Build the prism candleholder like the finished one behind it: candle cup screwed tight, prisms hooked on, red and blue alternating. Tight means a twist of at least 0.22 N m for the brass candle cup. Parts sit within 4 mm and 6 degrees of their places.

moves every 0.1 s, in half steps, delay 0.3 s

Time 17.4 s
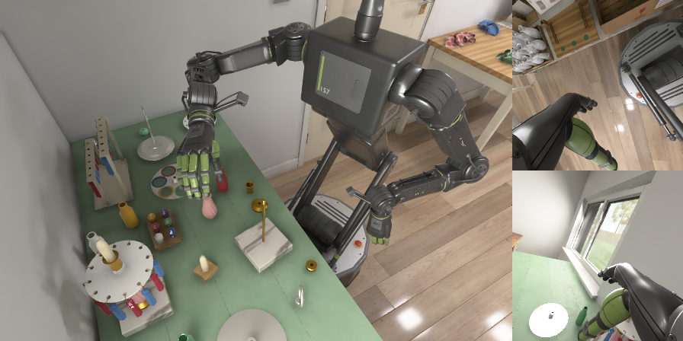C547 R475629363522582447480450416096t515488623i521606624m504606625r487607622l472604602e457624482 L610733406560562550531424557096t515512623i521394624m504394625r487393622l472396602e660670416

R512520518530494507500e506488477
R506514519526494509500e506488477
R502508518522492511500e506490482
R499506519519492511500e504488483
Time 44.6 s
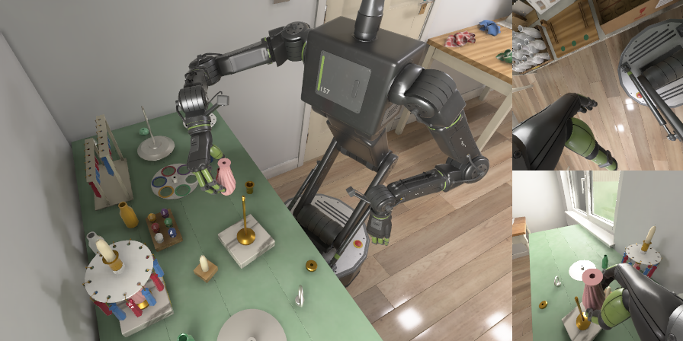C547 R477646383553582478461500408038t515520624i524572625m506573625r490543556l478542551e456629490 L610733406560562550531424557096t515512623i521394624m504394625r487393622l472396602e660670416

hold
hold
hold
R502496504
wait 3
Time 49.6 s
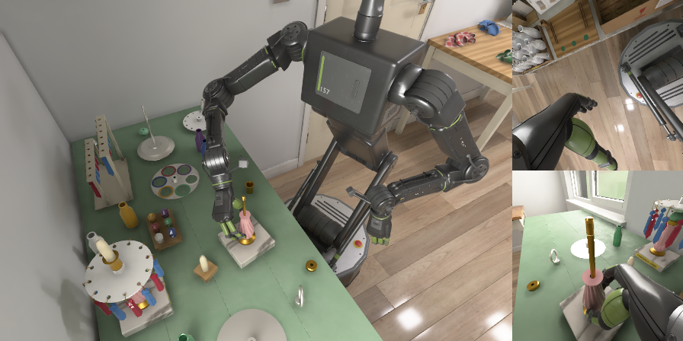C547 R488696379554581479462501408041t514519624i524574625m505575625r490543556l478542551e466651487 L610733406560562550531424557096t515512623i521394624m504394625r487393622l472396602e660670416

Rt500497500m501503500r500499503l500499503
Ri500499500m501498500r500501505l501500506
Rm500498500r500499505
R498494503r500499505
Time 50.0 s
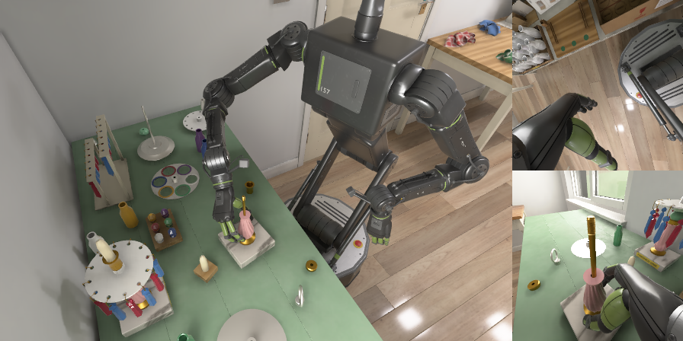C547 R488696379554581479462502408065t515507624i524587625m506588625r490541559l478540553e466651487 L610733406560562550531424557096t515512623i521394624m504394625r487393622l472396602e660670416

R494490505
R485486507
R477482511
R471476513
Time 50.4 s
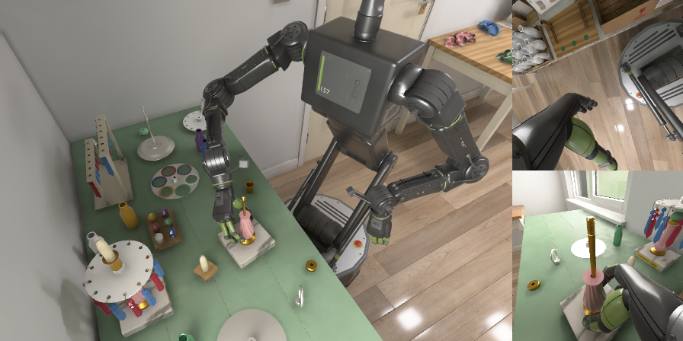C547 R488696379554581479462502408064t515507624i524586625m506586625r490540565l479539559e466651487 L610733406560562550531424557096t515512623i521394624m504394625r487393622l472396602e660670416

R468474514
R464472516
R461468517
R468472514
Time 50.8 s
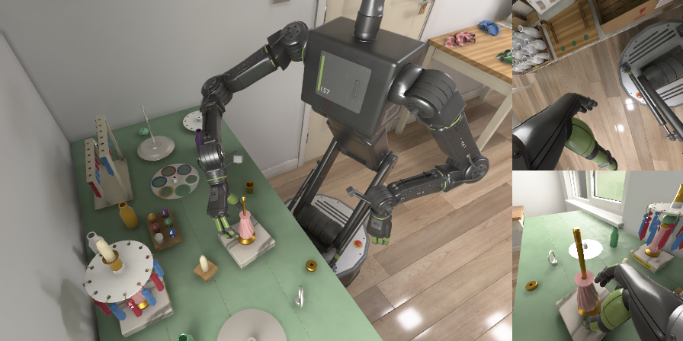C547 R483692381554581479462502408064t515507624i524586625m506586625r490540566l479540559e464649489 L610733406560562550531424557096t515512623i521394624m504394625r487393622l472396602e660670416

R485486507
hold
R502498501
hold
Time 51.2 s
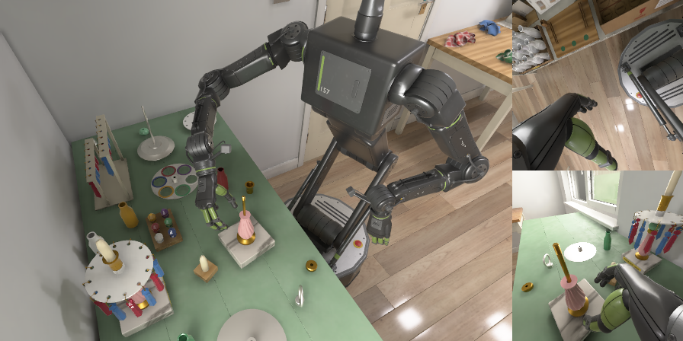C547 R476686384554581479462502408064t515507624i524586625m506586625r490540566l479540559e462645492 L610733406560562550531424557096t515512623i521394624m504394625r487393622l472396602e660670416

Ri500501500m500499500
Rt500496501i498506501m499489498
Rt500489500i495513500m499467479
Rt500484499i494514499m499461461
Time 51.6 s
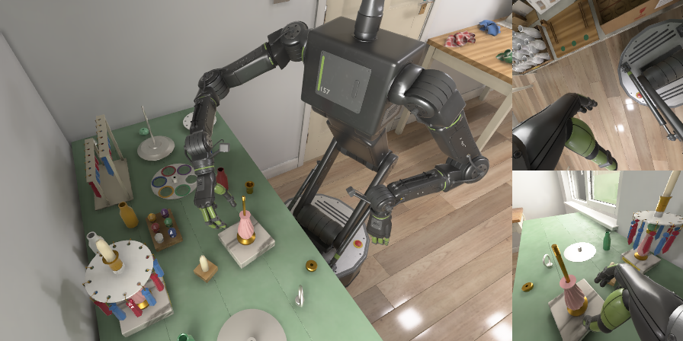C547 R475686384554581479462502408064t515507624i524586625m506586625r490540566l479540559e462645493 L610733406560562550531424557096t515512623i521394624m504394625r487393622l472396602e660670416

Rt500485498i493513497m500471458
Ri496508498m500490472
Ri498504499m501497489
Rm501499494
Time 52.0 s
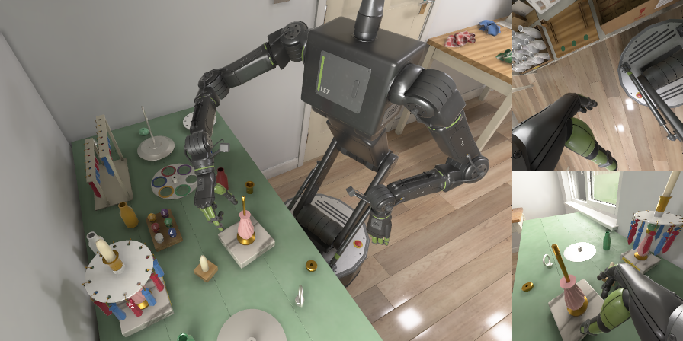C547 R475686384554581479462502408065t515494624i518600625m505549597r490540566l479540559e462645493 L610733406560562550531424557096t515512623i521394624m504394625r487393622l472396602e660670416

Rm501499496
R506494509t500512502i499488502
R516488526502498501500
R530482544500496503500t500513501i500487501
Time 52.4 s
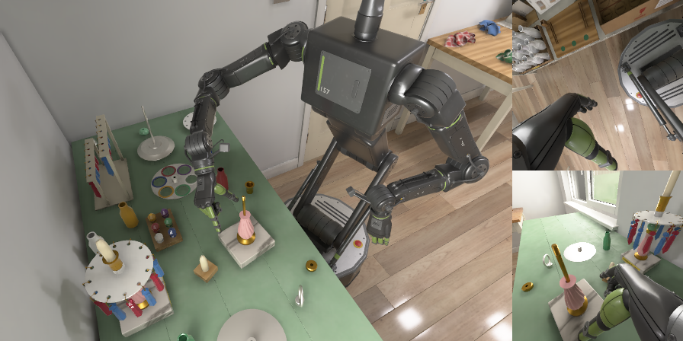C547 R475686384554581479462502408072t515488623i515606624m506543577r490540566l479540559e462645493 L610733406560562550531424557096t515512623i521394624m504394625r487393622l472396602e660670416

R545478557500494503500t500509496i500489492e490482549
R560478557501492506500t500509492i500489489
R571478548503492507500t500511485i501489483
R578486531504490508500t501510485i501494490
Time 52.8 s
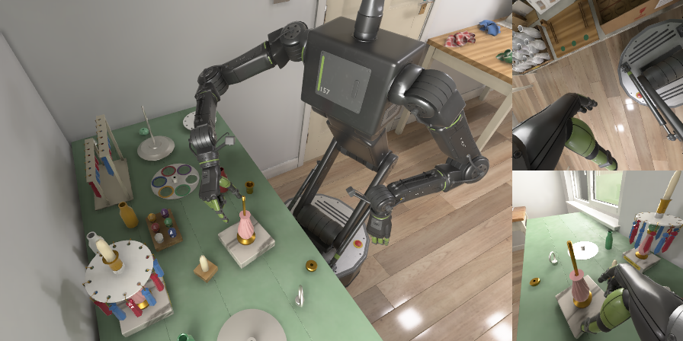C547 R480683391553582480464502407051t515501625i515592626m506543575r490540566l479540559e461644498 L610733406560562550531424557096t515512623i521394624m504394625r487393622l472396602e660670416

R578498511503488510500t500504491i501497493
R581508486503488510500t500502497i499500500
R584518462502488511500t500506499i501495499m500500498r500500498l500500499
R579528444500488510500t500503499i500498499m500500499r499500500l500499500
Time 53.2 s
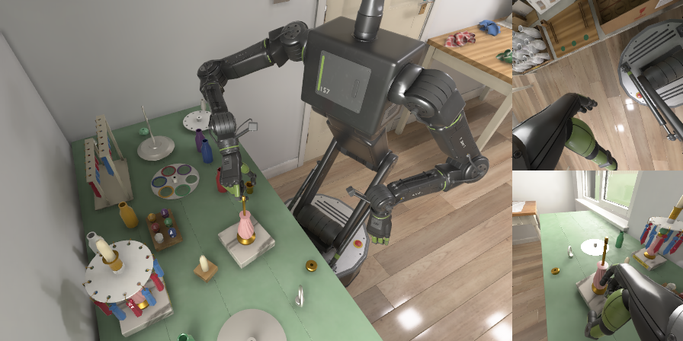C547 R495680400550586485470501405031t516515610i516578609m506543575r490540566l479540559e460642504 L610733407560562550531424557096t515512623i521394624m504394625r487393622l472396602e660670416

R575536433501490508500t500508498i501492497m500500497r500500498l500500498
R569540427501490508500t501499499i500501500m500500501r500500501l500500501e540526403
R563544422500492507500i500502500l500500501e545520407
R555546419500494507500
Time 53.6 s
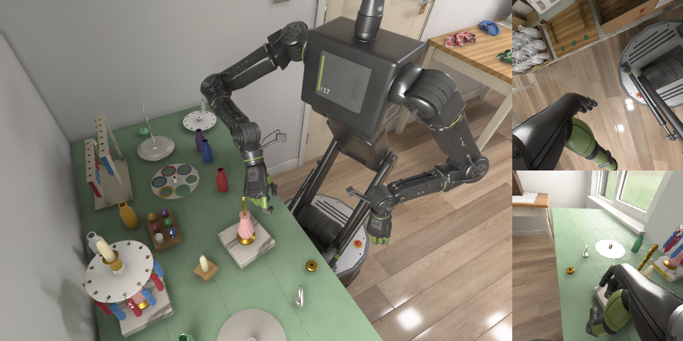C547 R513685391544589491478501402025t516519608i516575608m506543573r490540565l479539559e463648491 L610733406560562550531424557096t515512623i521394624m504394625r487393622l472396602e660670416

R551548421500494507500t500498500
R545548427498494506500
R536546435498496503500
R527540448498498503500
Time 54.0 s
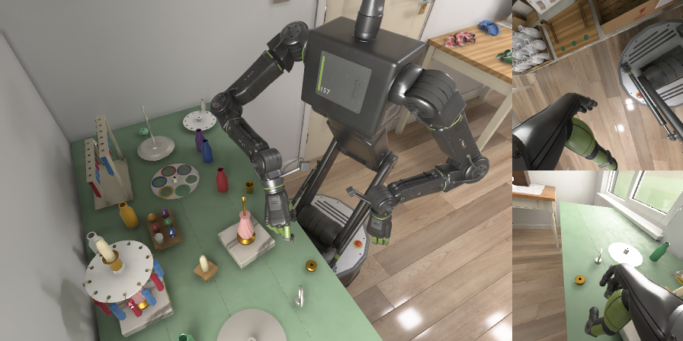C547 R526696373540592495484501401027t517518607i516576607m506543574r490540566l479539560e473653470 L610733406560562550531424557096t515512623i521394624m504394625r487393622l472396602e660670416

R517534463
R509522477499500502500
R503508492
R500500500
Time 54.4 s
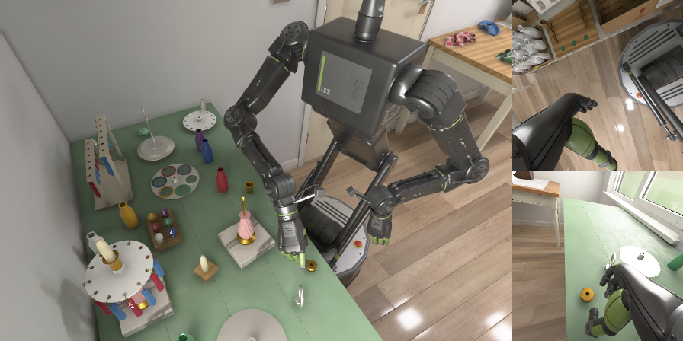C547 R534706359537593496488500401027t516517607i516576607m506543574r490540566l478539560e485656456 L610733406560562550531424557096t515512623i521394624m504394625r487393622l472396602e660670416

hold
hold
hold
hold
hold
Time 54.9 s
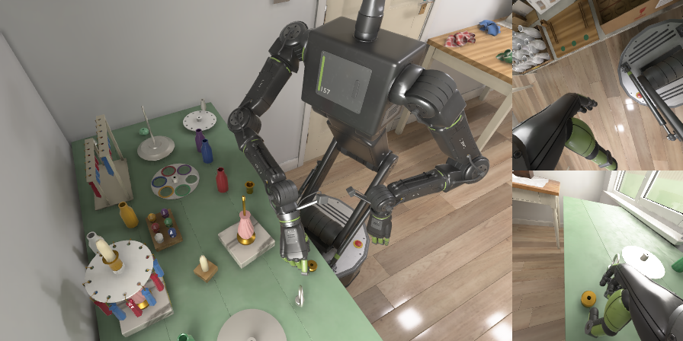C547 R534708357537593495487500401027t516517607i516576607m506543574r490540566l478539560e489656453 L610733406560562550531424557096t515512623i521394624m504394625r487393622l472396602e660670416

R497498500
hold
R499496502
hold
R500500503
R503512502
R506524502
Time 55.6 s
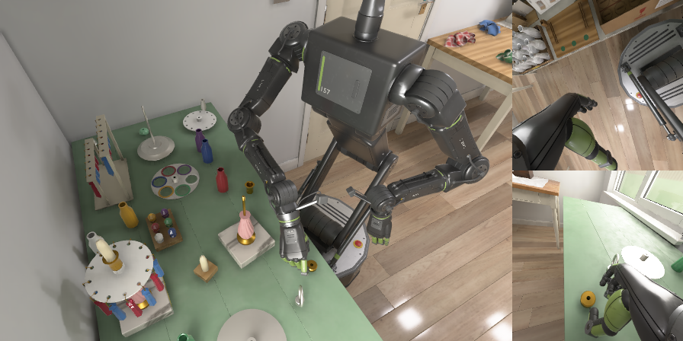C547 R534708357537593495487500401027t516517607i516576607m506543574r490540566l478539560e489656453 L610733406560562550531424557096t515512623i521394624m504394625r487393622l472396602e660670416

R506526502
R506522502
R508520503
R507518500
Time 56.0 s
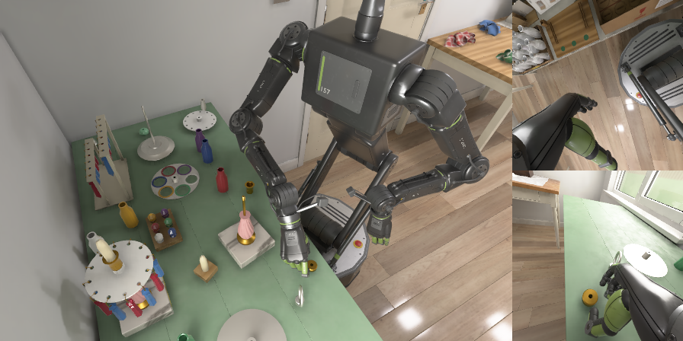C547 R535712357537593496487500401027t516517607i516576607m506543574r490540566l478539560e490658453 L610733406560562550531424557096t515512623i521394624m504394625r487393622l472396602e660670416

R507514500e506500495
R506512502
R502506501
Rt499500500
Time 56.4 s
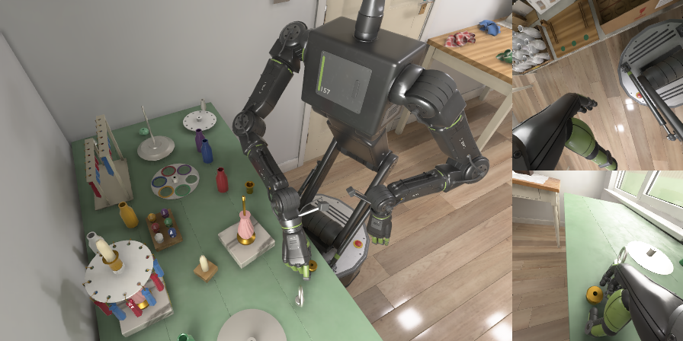C547 R536716357537593496487500401027t516517607i516576607m506543574r490540566l478539560e493660453 L610733406560562550531424557096t515512623i521394624m504394625r487393622l472396602e660670416

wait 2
R502496501t500506500i500495501
R503492502
R506492502
R506496502i501495500
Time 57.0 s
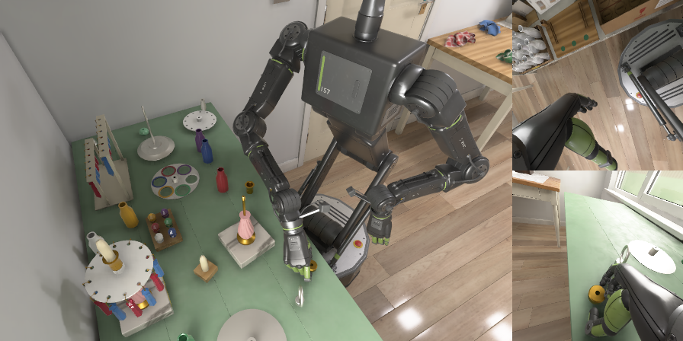C547 R537717357537593496487500401027t516517607i516576607m506543574r490540566l478539560e493659452 L610733406560562550531424557096t515512623i521394624m504394625r487393622l472396602e660671416

Ri501494500
R502498501t500497500
Ri500499499
Rt500502499i500498499m500500499r500500499l500500499
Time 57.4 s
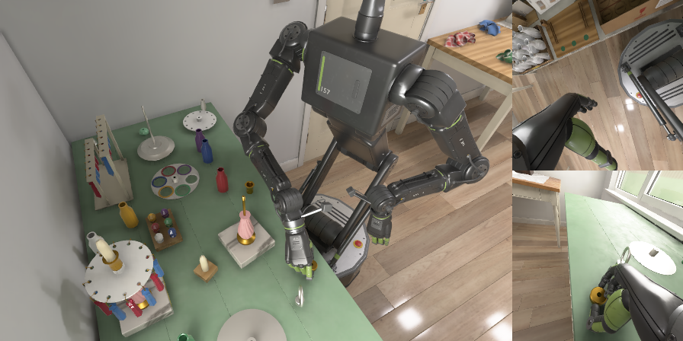C547 R538717357537593495487500401018t516523607i517570608m506543574r490540566l478539560e493659452 L610733406560562550531424557096t515512623i521394624m504394625r487393622l472396602e660671416

Rt501505499i501497498m500500497r500500497l501500497
hold
Rt501504499i501495498m500500497r500500497
Rt500509497i501491496m500500497r500500497l500500498
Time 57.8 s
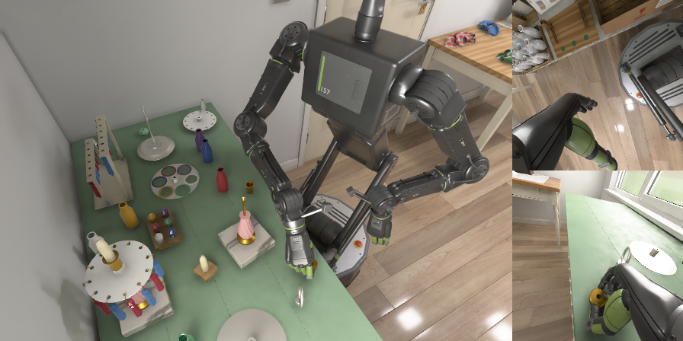C547 R539717357537593496487500401018t516522606i517567608m506543574r490540565l478539559e493659452 L610733406560562550531424557096t515512623i521394624m504394625r487393622l472396602e660671416

R499496502t501514495i502486493m500500497l500500498
R499484502t501515495i503485493m500500497r500500497l500500498
R499472502t501516494i503483493m500500497r500500497l501501498
R499468502m500500497l501501498
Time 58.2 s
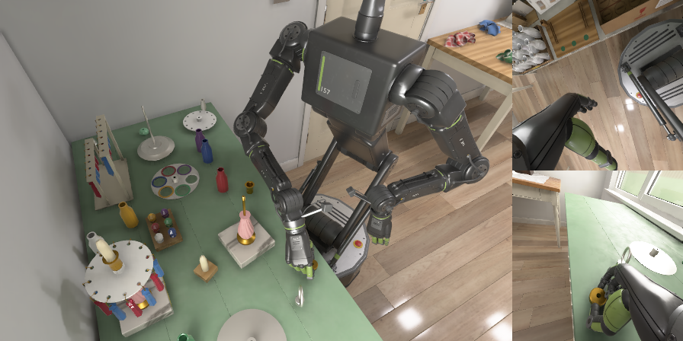C547 R539717357537593496487500401015t517524607i517567607m506543570r490540562l479539556e493659452 L610733406560562550531424557096t515512623i521394624m504394625r487393622l472396602e660671416

R499466502i502484492m500500497r500501498l500501498
R496456502m500500497r500501498l500501498
R493444503
R485428507
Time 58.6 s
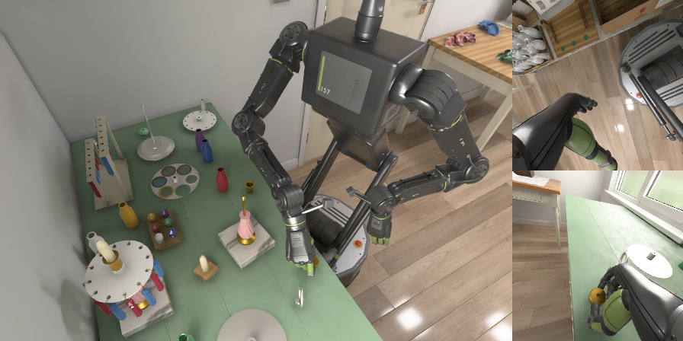C547 R538711357537593495487500401015t517525607i517566608m506543566r490540559l479540553e492658452 L610733406560562550531424557096t515512623i521394624m504394625r487393622l472396602e660671416

R474418509m500502499r499501499l500501499e463462500
R457412511e454454506
R442410515
R430416519r500502499
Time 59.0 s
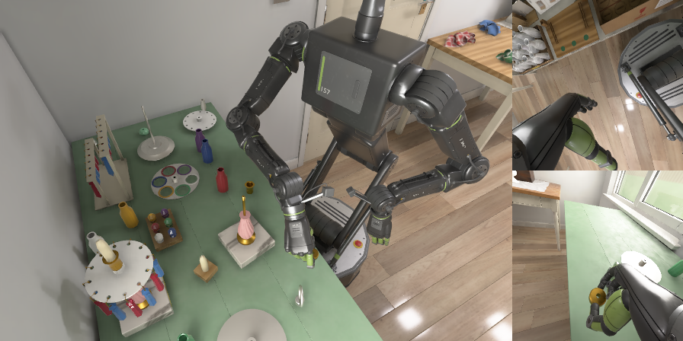C547 R536698358537593495487500401015t517525607i517566608m506543563r490541557l479541552e488654452 L610733406560562550531424557096t515512623i521394624m504394625r487393622l472396602e660671416

R424422520
R419430521
R413432522
R412432523
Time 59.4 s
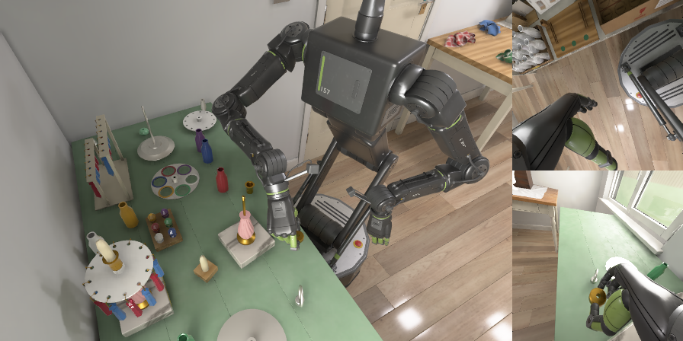C547 R523680361537593495487500401016t517525607i517566608m506545563r490542556l478542551e477645456 L610733406560562550531424557096t515512623i521394624m504394625r487393622l472396602e660671416

R415434526
R418436532e466462537
R423440539e468464541
R429454545e473474542
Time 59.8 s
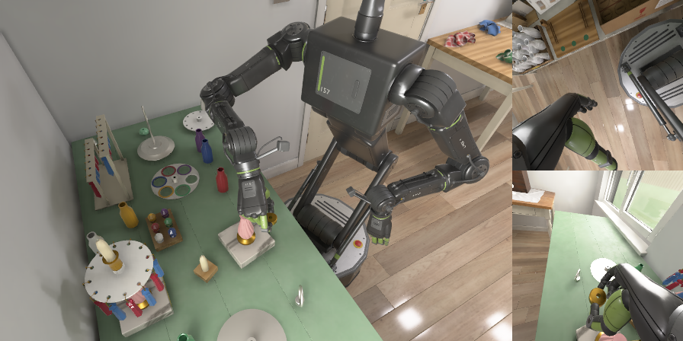C547 R504665366537593495487500401016t517525607i517566608m506545563r490543556l478542551e468637463 L610733406560562550531424557096t515512623i521394624m504394625r487393622l472396602e660671416

R439472545
R453492538
R467504528
R484508516
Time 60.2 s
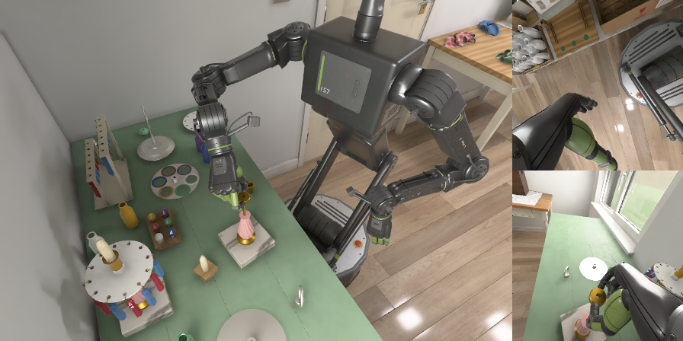C547 R488654374537593495487500401016t517525607i517566608m506545563r490543556l478542551e461630472 L610733406560562550531424557096t515512623i521394624m504394625r487393622l472396602e660670416

R495502507
hold
hold
hold
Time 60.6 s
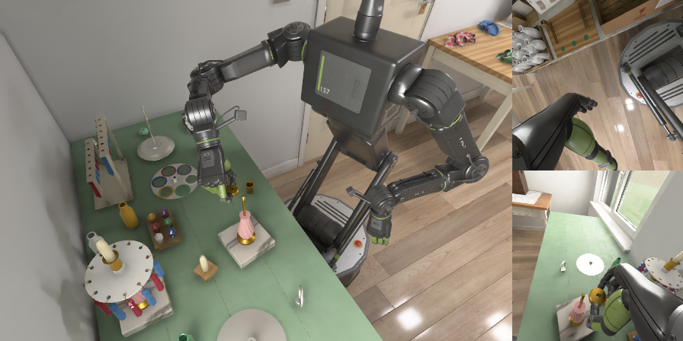C547 R482655379537593495487500401016t517525607i517566608m506545563r490543556l478542551e459630478 L610733406560562550531424557096t515512623i521394624m504394625r487393622l472396602e660670416

hold
R510498500
R518496498
R524498497t500516493i504483491
R527500497
R524502497
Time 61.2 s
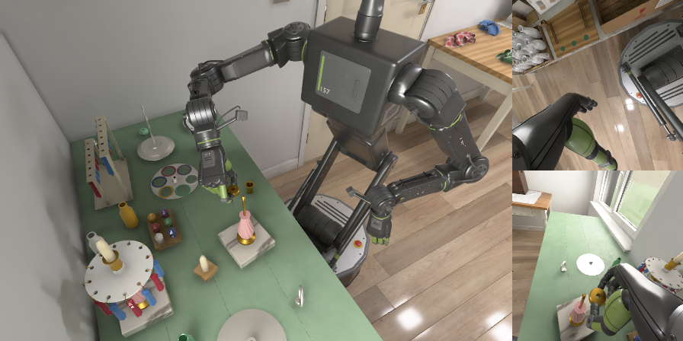C547 R483655379537593495487500401016t517525607i517566608m506545563r490543556l478542551e459630478 L610733406560562550531424557096t515512623i521394624m504394625r487393622l472396602e660670416

R518502498
R512504501
R506506502
R502506501
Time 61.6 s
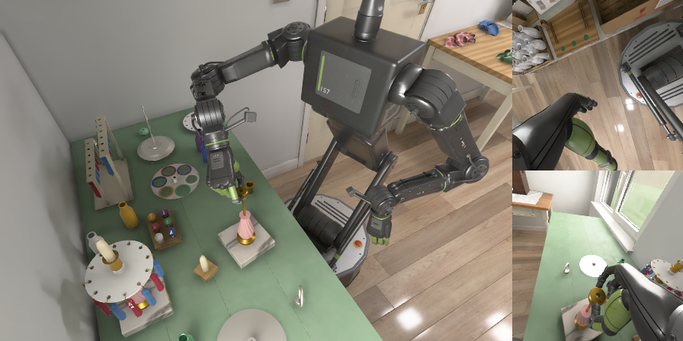C547 R488655378537593495487500401015t515525607i522566609m506545563r490543556l478542551e460631476 L610733406560562550531424557096t515512623i521394624m504394625r487393622l472396602e660670416

R500504503
R500504503
R500504503t503515493i499483490
R499506502
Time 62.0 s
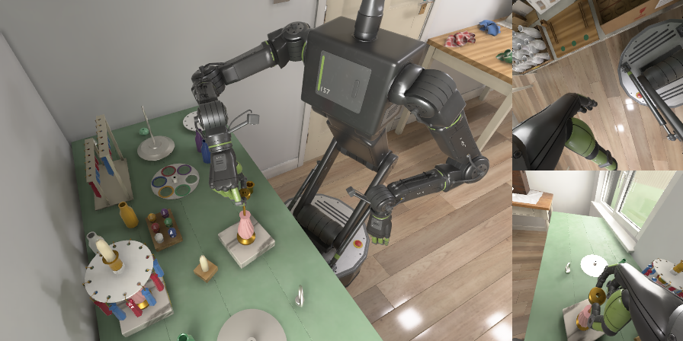C547 R490656378537593495487500401015t515526607i522566609m506545563r490543556l478542551e460632476 L610733406560562550531424557096t515512623i521394624m504394625r487393622l472396602e660670416

R499506502
R500508503
hold
hold
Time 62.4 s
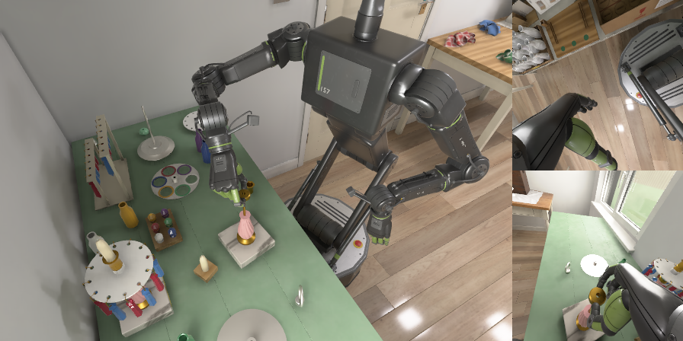C547 R489657378537593495487499401016t517525607i520567609m506545563r490543556l478542551e460632476 L610733406560562550531424557096t515512623i521394624m504394625r487393622l472396602e660670416

R499504502
R496500502
R497500500
R500500500
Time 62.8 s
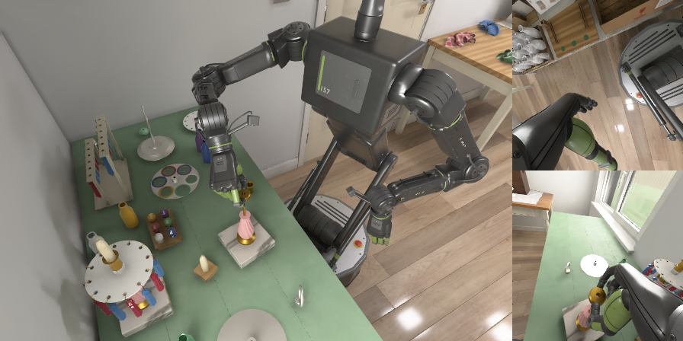C547 R490657378537593495487499401016t517525607i519567608m506545563r490543556l478542551e460632476 L610733406560562550531424557096t515512623i521394624m504394625r487393622l472396602e660670416

R503500500
R504502501t502515494i501483491
hold
R505502503
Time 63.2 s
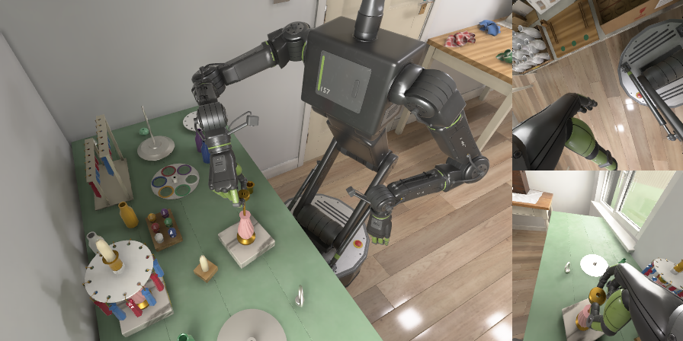C547 R489657377537593495487500401016t517525607i519567608m506545563r490543556l478542551e460632476 L610733406560562550531424557096t515512623i521394624m504394625r487393622l472396602e660670416

R504502505
R503502507
R500504507
hold
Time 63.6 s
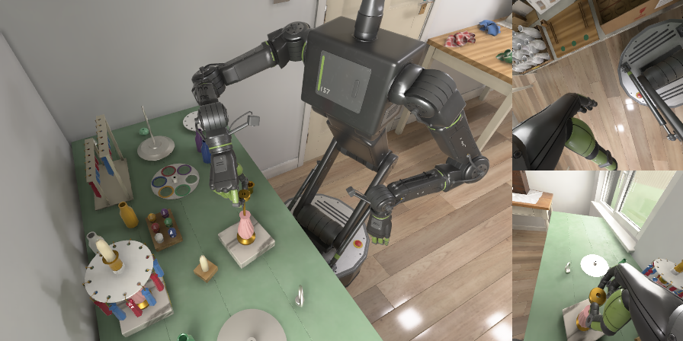C547 R490657377537593495487500401016t518525607i517567608m506545563r490543556l478542551e460632476 L610733406560562550531424557096t515512623i521394624m504394625r487393622l472396602e660670416

R498504506
R497504505
R495504504
R494504501
hold
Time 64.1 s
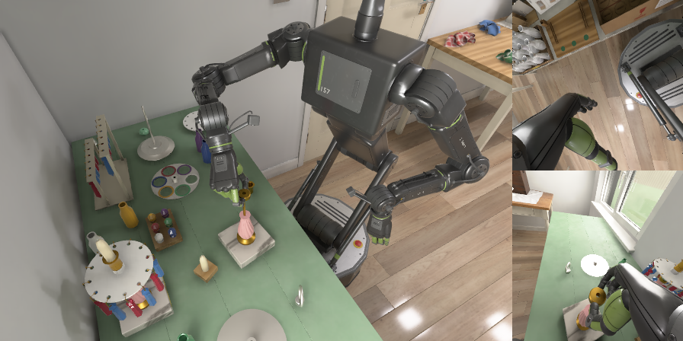C547 R490657378537593495487499401016t519525607i517567608m506545563r490543556l478542551e460632476 L610733406560562550531424557096t515512623i521394624m504394625r487393622l472396602e660670416

R501500498
R503500500
R504502501
hold
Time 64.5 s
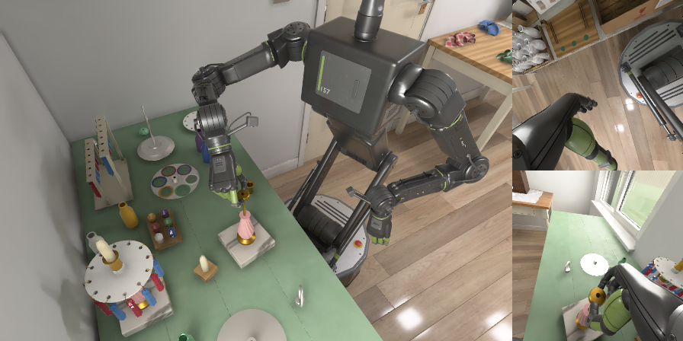C547 R489658378537593495487500401016t519525607i517566608m506545563r490543556l478542551e460633476 L610733406560562550531424557096t515512623i521394624m504394625r487393622l472396602e660670416

R502500501
Rt499515493
hold
hold
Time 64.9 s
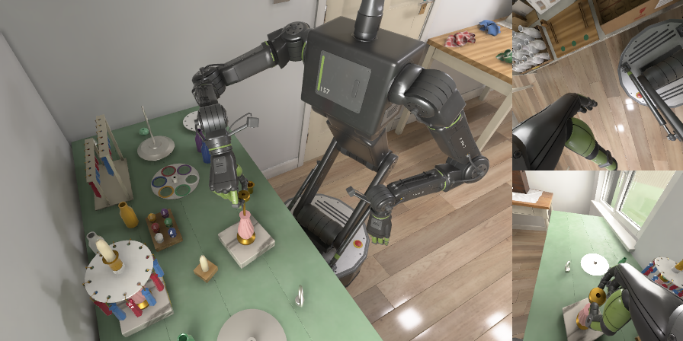C547 R489659378537593495487500401016t518525607i517566608m506545563r490543556l478542551e461633476 L610733406560562550531424557096t515512623i521394624m504394625r487393622l472396602e660670416

R502512501
R502528501
R502544501
R500554500
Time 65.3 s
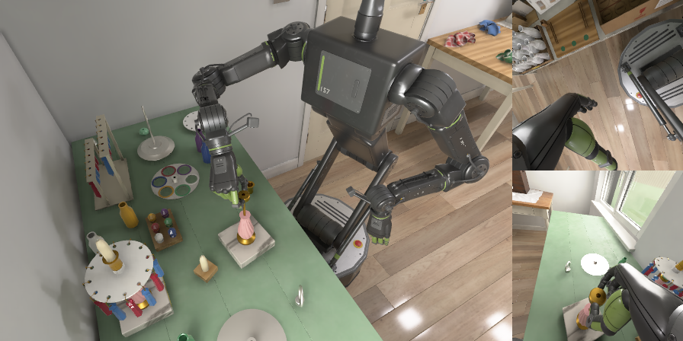C547 R489659378537593495487500401016t518525607i517566608m506545563r490543556l478542551e461633476 L610733406560562550531424557096t515512623i521394624m504394625r487393622l472396602e660670416

R502554501e505520506
R502550501
R502536501
R502526501
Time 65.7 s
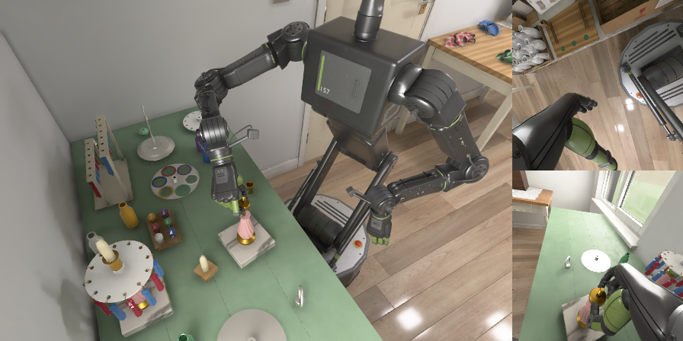C547 R489670378537593495487500401016t517525607i517566608m506545563r490543556l478542551e462638478 L610733406560562550531424557096t515512623i521394624m504394625r487393622l472396602e660670416

R502516501
R502512501
hold
hold
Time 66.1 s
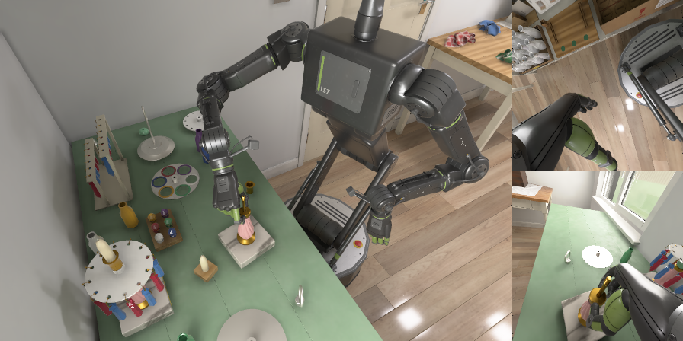C547 R489677378537593495487500401016t517525607i517566608m506545563r490543556l478542551e463641479 L610733406560562550531424557096t515512623i521394624m504394625r487393622l472396602e660670416

Rt500512495i503487494
Rt500504498i501495498
Rt500499500i500501500
Rt500496500i499503500
Rt500494501i499505500
